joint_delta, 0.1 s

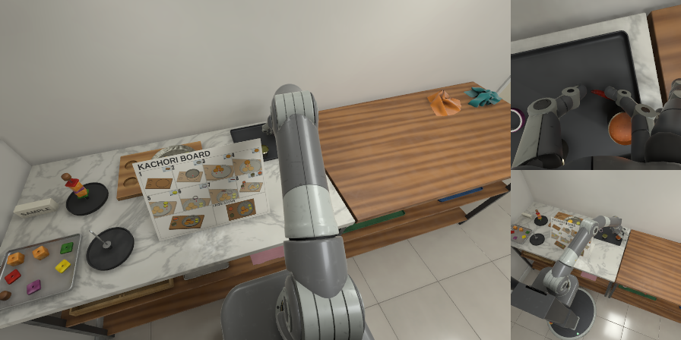R joints 11 64 -10 63 10 35 68, 847 -220 30, 40 -9 -91, -25 -97 -2, 31, tips 0 -29 176, 30 125 157, 0 26 178, -30 123 159. Torso joints 804. Base. Camera 14 135 828, 61 -18 -77, -28 -96 0

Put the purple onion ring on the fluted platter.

R504492501488485536477501t500499500i500500500m500500500r500502498 B500500500
